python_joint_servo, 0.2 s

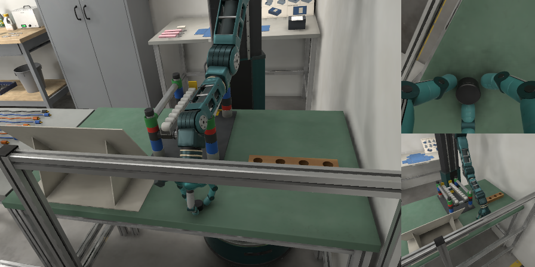R joints 28 32 48 12 -42 161, 559 -236 16, 0 0 -100, -97 26 0, 36, tips 0 -25 152, 24 14 152, -23 13 152. Torso joints 811. Base. Camera 1194 -195 664, -84 -1 -54, 7 99 -11
arm.servo_j([0.487, 0.564, 0.838, 0.214, -0.728, 2.806])
arm.gripper.move(0.036)
arm.move_thumb(0.000, -0.025, 0.152)
arm.move_index(0.024, 0.014, 0.152)
arm.move_middle(-0.023, 0.013, 0.152)
torso.move(0.811)
base.move(0.000, 0.000, 0.000)

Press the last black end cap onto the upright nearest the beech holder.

arm.servo_j([0.487, 0.566, 0.833, 0.215, -0.723, 2.804])
arm.gripper.move(0.029)
arm.move_thumb(0.000, -0.020, 0.152)
arm.move_index(0.021, 0.012, 0.152)
arm.move_middle(-0.020, 0.012, 0.152)
